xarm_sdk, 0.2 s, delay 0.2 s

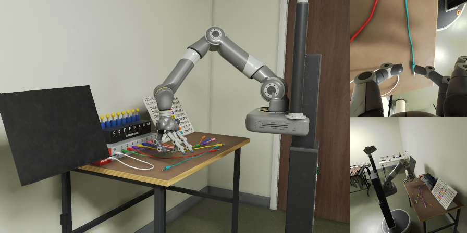R 508 250 69, -12 4 -99, -93 33 13, 24, tips 0 -25 158, 30 122 160, 0 22 160, -30 125 157. Base. Camera -202 1986 545, 36 -92 -16, -93 -37 1
arm.set_servo_cartesian([507.6, 249.9, 69.5, 172.8, -0.1, -109.6])
arm.set_gripper_position(133)
arm.move_thumb(0.0, -24.8, 157.7)
arm.move_index(30.3, 121.9, 159.5)
arm.move_middle(0.0, 22.4, 159.7)
arm.move_ring(-30.3, 124.8, 157.0)
base.move(0.0, 0.0, 0.0)

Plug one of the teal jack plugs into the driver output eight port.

arm.set_servo_cartesian([487.5, 291.8, 60.6, 176.0, 0.2, -100.8])
arm.set_gripper_position(136)
arm.move_thumb(0.0, -24.6, 157.4)
arm.move_index(30.3, 125.2, 156.3)
arm.move_middle(0.0, 22.7, 159.4)
arm.move_ring(-30.3, 124.8, 157.2)
base.move(0.1, 0.0, 0.0)
